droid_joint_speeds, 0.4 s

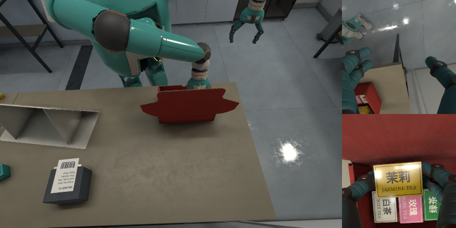R joints 111 13 -106 85 -95 70 38, 458 51 876, 34 -20 -92, -52 -85 0, 63, tips 0 -41 145, 12 39 146, -12 39 146. L joints 46 111 -47 124 -77 72 76, 308 425 972, 0 0 -100, 70 72 0, 88, tips 0 53 145, 12 -52 147, -12 -52 147. Torso joints 484. Base. Camera 742 -234 1491, -45 25 -86, 53 85 -4

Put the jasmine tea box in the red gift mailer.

[-0.16, -0.12, -0.10, -0.13, -0.12, -0.09, 0.04, 0.61, 0.000, 0.000, 0.000, 0.000, 0.000, 0.000, 0.000, 0.000, 0.000, 0.00, 0.00, 0.00, 0.00, 0.00, 0.00, 0.00, 0.30, 0.000, 0.000, 0.000, 0.000, 0.000, 0.000, 0.000, 0.000, 0.000, 0.000, 0.000, 0.000, 0.000]
